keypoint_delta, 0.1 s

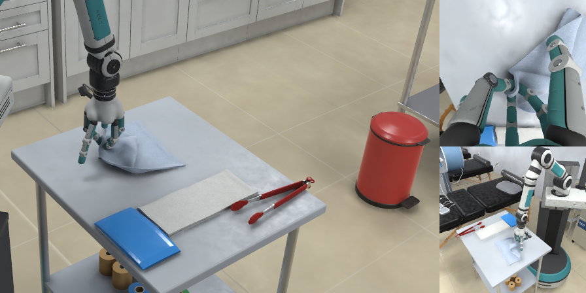R -210 1125 1659, 0 100 0, 98 0 -19, 5, tips 0 -8 141, 90 -29 145, 9 7 143, -9 7 143, -94 -30 143. Camera 1179, 5 55 83, 100 -9 0

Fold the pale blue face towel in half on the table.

R510487498504500496495500503t500514489i501500500m487488489r513487489l502501501
